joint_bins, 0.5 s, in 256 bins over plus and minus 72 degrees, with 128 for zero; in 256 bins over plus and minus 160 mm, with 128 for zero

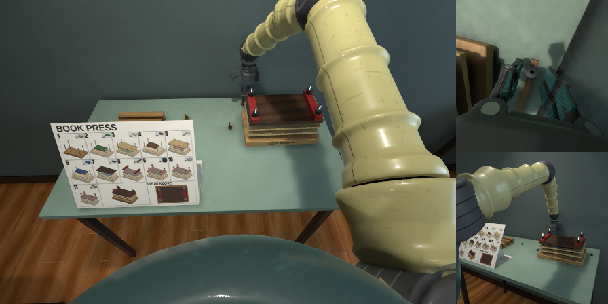R joints 109 13 10 61 -18 -50 -74, 952 -324 47, 0 0 -100, 97 -22 0, 44. Torso joints 681. Head -14 52. Camera 124 -20 723, 60 -15 -78, -25 -97 0

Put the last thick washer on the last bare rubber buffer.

124 128 129 125 128 129 127 90 128 128 128
